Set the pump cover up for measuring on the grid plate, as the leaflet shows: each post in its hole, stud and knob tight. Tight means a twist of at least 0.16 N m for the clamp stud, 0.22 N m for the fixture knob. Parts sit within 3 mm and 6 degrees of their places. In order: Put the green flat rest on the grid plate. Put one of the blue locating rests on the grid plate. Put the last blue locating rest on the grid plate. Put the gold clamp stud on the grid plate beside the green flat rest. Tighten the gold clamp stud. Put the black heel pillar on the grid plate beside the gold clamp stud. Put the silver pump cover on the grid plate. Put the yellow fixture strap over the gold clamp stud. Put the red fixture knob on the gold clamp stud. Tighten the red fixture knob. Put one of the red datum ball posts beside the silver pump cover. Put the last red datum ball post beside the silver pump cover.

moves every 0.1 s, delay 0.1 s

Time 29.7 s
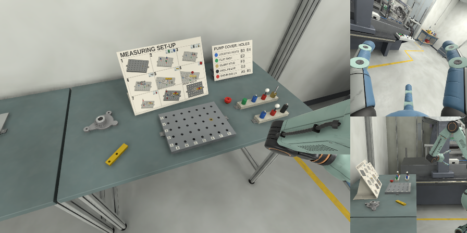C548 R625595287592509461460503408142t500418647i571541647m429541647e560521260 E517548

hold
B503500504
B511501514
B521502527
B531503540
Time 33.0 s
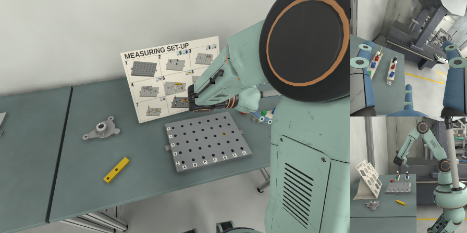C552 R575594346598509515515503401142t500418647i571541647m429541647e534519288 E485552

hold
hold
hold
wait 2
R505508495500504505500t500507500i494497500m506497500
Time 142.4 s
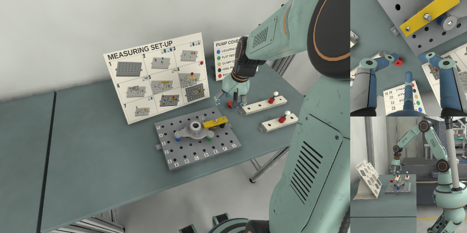C552 R554628370500599517421490561048t500468647i527516646m472516646e548517289 E482552

R523518530490475498500
R518522523491480499500
R513523515494486499500
R506522508497491499500
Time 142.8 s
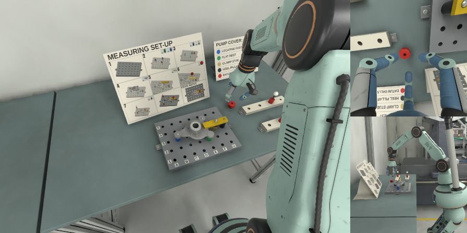C552 R564635383499600503404499527048t500468647i527516646m472516646e553529307 E482552

R502516503499495500500
R500507500
hold
hold
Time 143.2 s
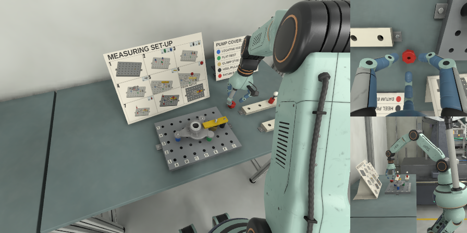C552 R566642385500600499402500518048t500468647i527516646m472516646e554534313 E482552

hold
R500510500
R500519499
R499518500
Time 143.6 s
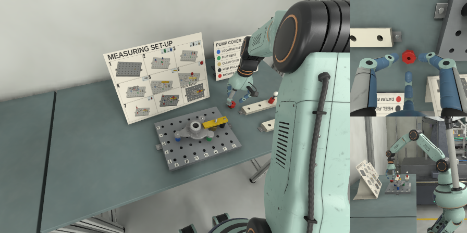C552 R566644385500600500402500518048t500468647i527516646m472516646e554535313 E482552

R499514500
R500508500
hold
hold
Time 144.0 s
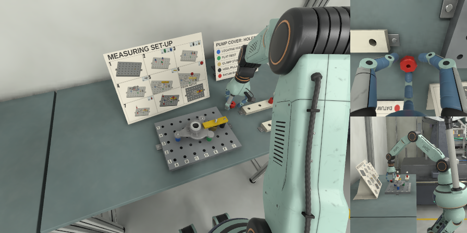C552 R566650385500600500402500518048t500468647i527516646m472516646e554537316 E482552

hold
Rt500505500i496497500m504498500
hold
Rt500505500m504498500
Rt500505500i496498500m504498500
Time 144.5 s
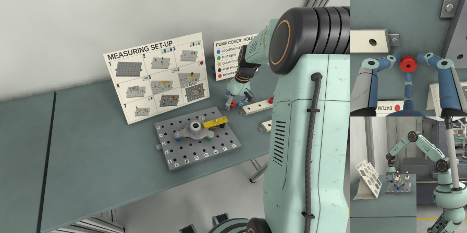C552 R566650385500600500402500518040t500472647i524514646m475514646e554537316 E482552

Rt500505500i496498500m504498500
Rt500505500i496498500m504498500
Rt500505500i496498500m504497500
Rt500503499i497498499m503498499
Rt500508496i490494495m510494495
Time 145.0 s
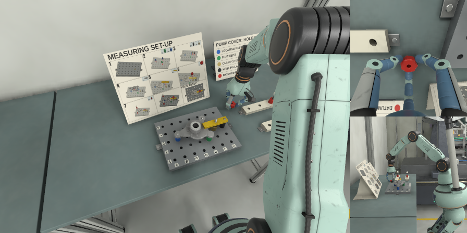C552 R566650385500600500402500518031t500477647i521512647m479513647e554537316 E482552

Rt500514493i483490491m517490491
R500496500t500515493i481489490m519489490
R500487500501499500500
R499477498502494499500
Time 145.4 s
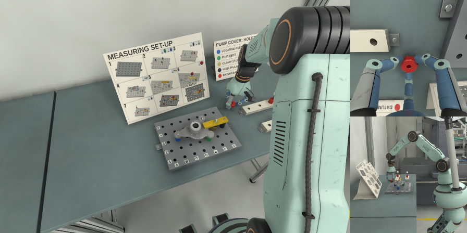C552 R566649385500600500402500518028t500479646i520511646m480512646e554537315 E482552

R496468494504487499500i482491491
R491464488507480498500
R485463480511474496500
R480466473510469496500
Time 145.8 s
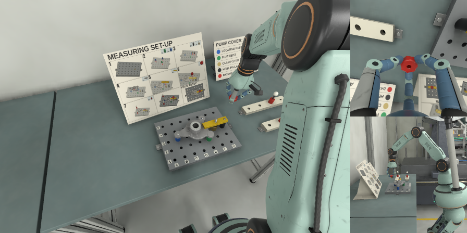C552 R563635381501600509400502495028t500479646i519511646m480512646e552528306 E482552

R477472468506467495500
R475478467501467495500
R474483467495467496500
R474489467491469497500
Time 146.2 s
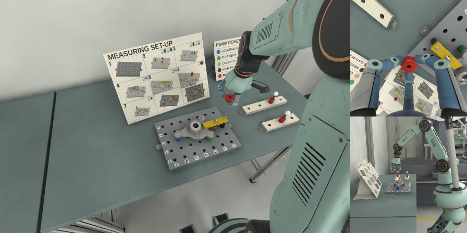C552 R553623368501599517415510448028t500479646i519511646m480512646e547515286 E482552

R475493469489473498500
R478498472489478499500
R481503476492482500500
R486508483495488500500
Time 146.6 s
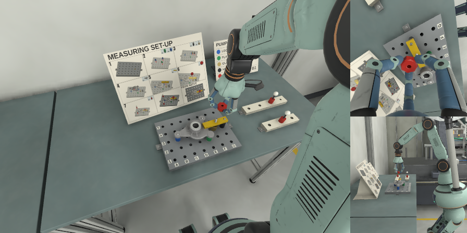C552 R542621354500600503442503419028t500479646i519511646m480512646e545512279 E482552

R493513491497494500500i481492491
R498512497
R500506500
R500501500
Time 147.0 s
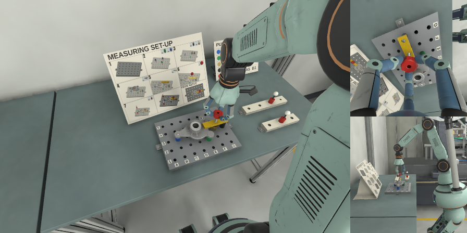C552 R540625350500600500449500414028t500479646i519511646m480512646e544512279 E482552

hold
hold
R500501500
R501503500
R501504500
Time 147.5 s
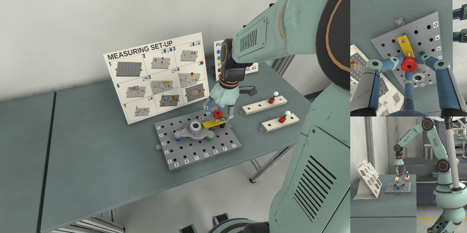C552 R540626350500600500449500414028t500479646i519511646m480512646e544513280 E482552

R500505500
R500505500
R500505500
R500505500
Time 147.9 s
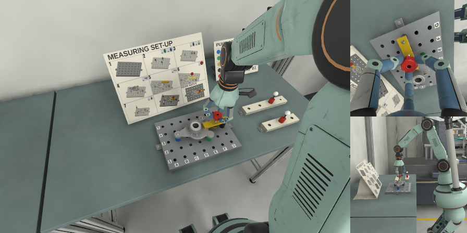C552 R540628350500600500449500414028t500479646i519511646m480512646e544513281 E482552

R500506500
R500505500
R500505500
R500504500
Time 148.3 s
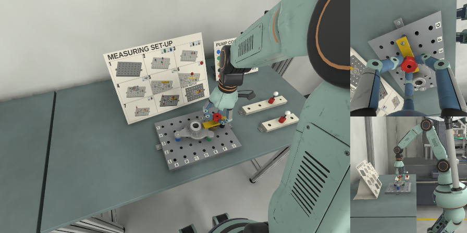C552 R540630350500600500449500414028t500479646i519511646m480512646e544514283 E482552

hold
hold
R500500500500509500500t500520490i474487484m526485484
R500500500500521500500t500521489i472486483m527484482
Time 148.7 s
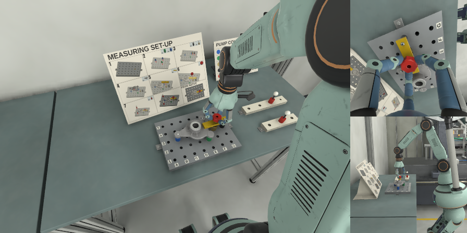C552 R540631350500600500447500415028t500479646i519511646m480512646e544514283 E482552

R500500499500538500500t500521489i472486482m527483482
R500500499500552500500
R499500499500557500500
R499500499500558500500
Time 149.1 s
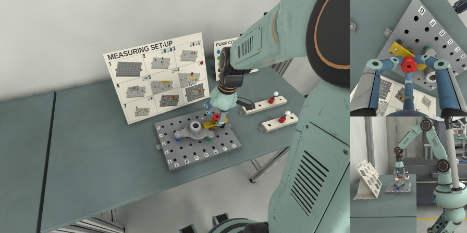C552 R540631350500600500407500463028t500479646i519511646m480512646e544514283 E482552

R499500500499558500500
R499500500499558500500
R499500500500558500500
R499500500500558500500
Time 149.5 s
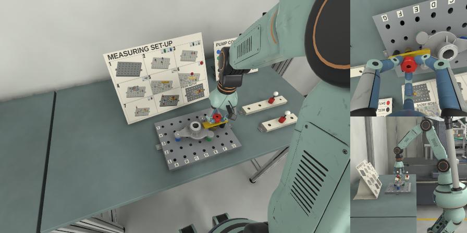C552 R540631350500600499418501558027t500479646i519511646m480512646e544514283 E482552

R499500500500558500500
R499500501500558500500
R499500501500558500500
R499500501500558500500
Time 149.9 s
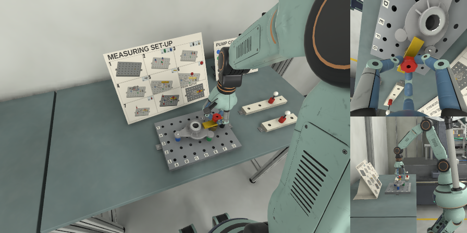C552 R539631350500600499482501598027t500479646i519511645m480512646e544514283 E482552

R499500501500558500500i472488483m527484482
R500500501500558500500
R500500501500559500500
R500500501501558500500
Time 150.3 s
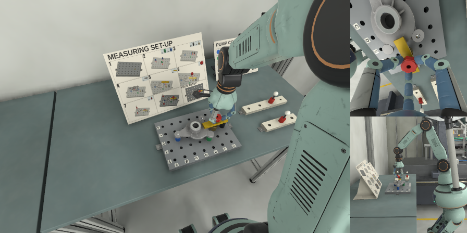C552 R539631350500600499565501576027t500479646i519511645m480512646e544514284 E482552

R500500501501558500500
R500500501500559500500
R501500501500559500500
R501500501500558500500
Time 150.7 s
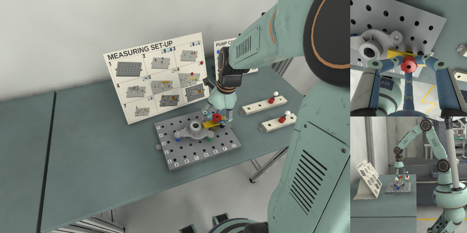C552 R539631351500600499600500497027t500480646i518511645m480512646e544514284 E482552

R501500500500558500500
R501500500500559500500
R501499500500559500500
R501499500500554500500i472486483m528485482
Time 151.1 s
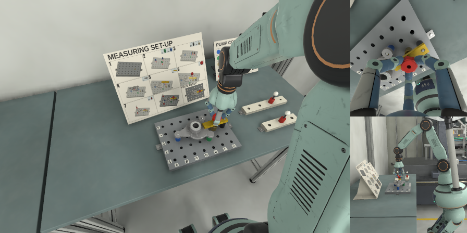C552 R540631351500600499552500415027t500479646i519511646m480512646e544514284 E482552

R500500500500534500500
R500499500500512500500
hold
hold
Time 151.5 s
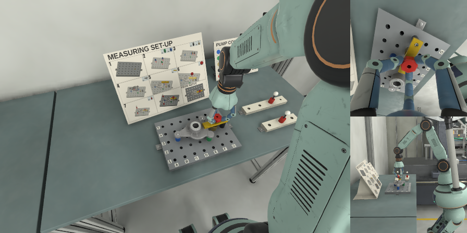C552 R540631351500600499524500403027t500480646i519511646m481512646e544514283 E482552

Rt500511495i485493493m515491493
R500500500500499500500t500499500i499500500m501500500
R500500500500498500500t500498500i502501500m498501500
R500500500500493500500t500496500i503502500m497502500
R500500500500475500500
R500500500500456500500
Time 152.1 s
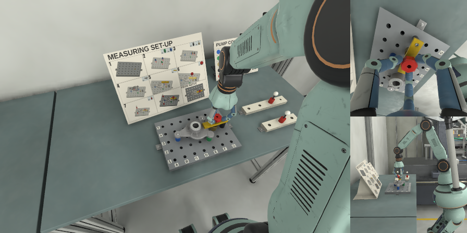C552 R540631351500600499529500404033t500477646i521512646m478514646e544514284 E482552

R499500499500447500500t500498500i501501500
R499500499500445500500t500497500i502501500m499500500
R500499500500445500500
R500499500500445500500
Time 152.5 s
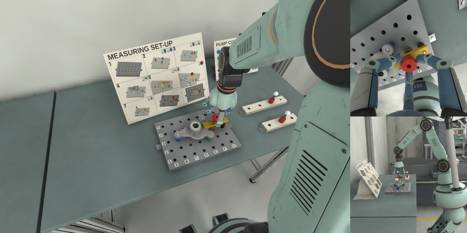C552 R539631350500600499586500449038t500474646i523514646m477515646e544514283 E482552

R500500500500445500500t500499501m499500501
R500500500500445500500
R500500500500445500500m499500500
R500500500500445501500
